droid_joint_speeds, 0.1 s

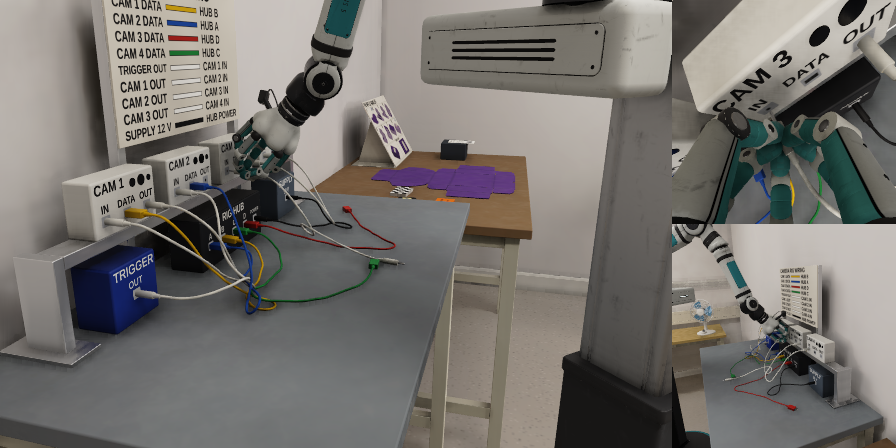R joints -17 56 101 131 24 26, 671 271 170, 49 47 -74, -53 -51 -68, 11, tips 0 -12 142, 8 -3 141, 10 9 143, -11 9 143, -9 -3 140. Torso joints 930. Base. Camera -434 651 401, 84 -45 -29, -47 -88 0

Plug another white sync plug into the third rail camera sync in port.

[-0.01, 0.02, -0.04, -0.02, -0.02, 0.03, 1.00, 0.000, 0.000, 0.000, 0.000, 0.000, 0.000, 0.000, 0.000, 0.000, 0.000, 0.000, 0.000, 0.000, 0.000, 0.000, 0.000, 0.000, 0.000, 0.00]
